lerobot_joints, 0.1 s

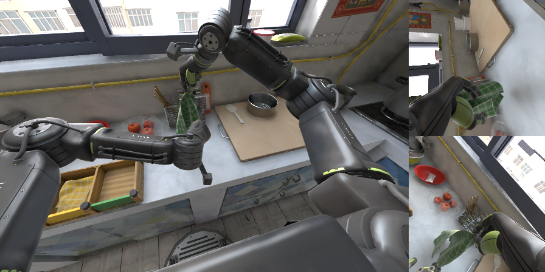R joints 89 31 -62 95 68 -88 36, 547 -90 334, 0 0 -100, 93 38 0, 0, tips 20 51 120, 24 59 126, 5 39 117, -10 43 56, -22 42 51. L joints 88 9 -98 117 26 -87 34, 452 -64 199, 66 34 -67, -45 89 0, 38, tips 15 -20 125, 24 -73 126, 6 -73 125, -10 -40 66, -22 -39 60. Torso joints 412. Base. Head -15 48. Camera 100 -22 599, 64 -17 -74, -26 -97 0
{"right_j1.pos": 89.2, "right_j2.pos": 31.0, "right_j3.pos": -62.3, "right_j4.pos": 95.0, "right_j5.pos": 67.7, "right_j6.pos": -88.1, "right_j7.pos": 36.4, "right_grip.pos": 0, "right_thumb_x.pos": 19.5, "right_thumb_y.pos": 51.0, "right_thumb_z.pos": 120.2, "right_index_x.pos": 23.8, "right_index_y.pos": 58.9, "right_index_z.pos": 126.4, "right_middle_x.pos": 5.0, "right_middle_y.pos": 39.0, "right_middle_z.pos": 117.4, "right_ring_x.pos": -10.1, "right_ring_y.pos": 43.3, "right_ring_z.pos": 55.8, "right_little_x.pos": -22.0, "right_little_y.pos": 42.0, "right_little_z.pos": 50.8, "left_j1.pos": 87.8, "left_j2.pos": 9.2, "left_j3.pos": -97.8, "left_j4.pos": 117.5, "left_j5.pos": 26.3, "left_j6.pos": -87.0, "left_j7.pos": 33.8, "left_grip.pos": 40, "left_thumb_x.pos": 15.2, "left_thumb_y.pos": -20.1, "left_thumb_z.pos": 124.8, "left_index_x.pos": 23.6, "left_index_y.pos": -73.2, "left_index_z.pos": 125.6, "left_middle_x.pos": 6.1, "left_middle_y.pos": -73.2, "left_middle_z.pos": 125.4, "left_ring_x.pos": -9.9, "left_ring_y.pos": -40.4, "left_ring_z.pos": 66.4, "left_little_x.pos": -21.7, "left_little_y.pos": -38.9, "left_little_z.pos": 59.9, "t1.pos": 412.3, "forward.pos": 0.0, "left.pos": 0.0, "turn_left.pos": 0.0, "pan.pos": -15.0, "tilt.pos": 48.0}

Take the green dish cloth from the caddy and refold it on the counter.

{"right_j1.pos": 89.3, "right_j2.pos": 31.0, "right_j3.pos": -62.3, "right_j4.pos": 95.0, "right_j5.pos": 67.7, "right_j6.pos": -88.1, "right_j7.pos": 36.4, "right_grip.pos": 0, "right_thumb_x.pos": 20.1, "right_thumb_y.pos": 72.2, "right_thumb_z.pos": 107.5, "right_index_x.pos": 20.0, "right_index_y.pos": 37.0, "right_index_z.pos": 117.0, "right_middle_x.pos": 5.0, "right_middle_y.pos": 38.9, "right_middle_z.pos": 117.0, "right_ring_x.pos": -10.2, "right_ring_y.pos": 43.5, "right_ring_z.pos": 55.7, "right_little_x.pos": -21.6, "right_little_y.pos": 42.0, "right_little_z.pos": 50.8, "left_j1.pos": 87.5, "left_j2.pos": 9.3, "left_j3.pos": -98.0, "left_j4.pos": 117.0, "left_j5.pos": 26.1, "left_j6.pos": -86.5, "left_j7.pos": 33.7, "left_grip.pos": 37, "left_thumb_x.pos": 15.2, "left_thumb_y.pos": -23.1, "left_thumb_z.pos": 124.8, "left_index_x.pos": 23.4, "left_index_y.pos": -72.8, "left_index_z.pos": 125.1, "left_middle_x.pos": 6.1, "left_middle_y.pos": -72.7, "left_middle_z.pos": 124.9, "left_ring_x.pos": -9.9, "left_ring_y.pos": -40.4, "left_ring_z.pos": 66.5, "left_little_x.pos": -21.2, "left_little_y.pos": -38.7, "left_little_z.pos": 59.3, "t1.pos": 412.3, "forward.pos": -0.1, "left.pos": 0.2, "turn_left.pos": 0.0, "pan.pos": -15.1, "tilt.pos": 47.9}
